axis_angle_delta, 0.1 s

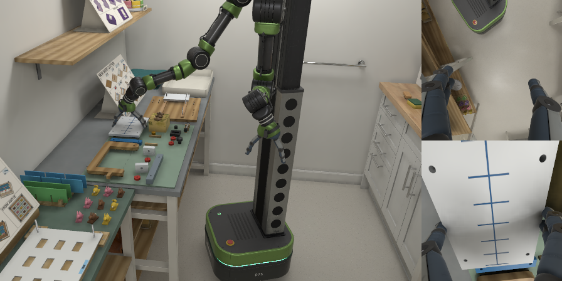R 665 -155 36, -4 2 -100, -95 31 5, 126, tips 0 -84 139, 12 87 139, -12 87 139. L 137 487 168, 0 -6 -100, -78 62 -4, 126, tips 0 75 145, 12 -74 147, -12 -74 147. Base. Camera 677 1798 949, -20 -86 -46, -98 22 3

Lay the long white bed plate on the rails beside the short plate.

right position: 0.0 0.0 1.5; thumb: 0.0 4.0 1.0; index: 0.0 -3.4 1.1; middle: 0.0 -3.3 1.0
left position: 0.0 0.0 0.0; rotation: -0.93 -0.36 -0.09 0.1
base: 0.0 0.0 0.0
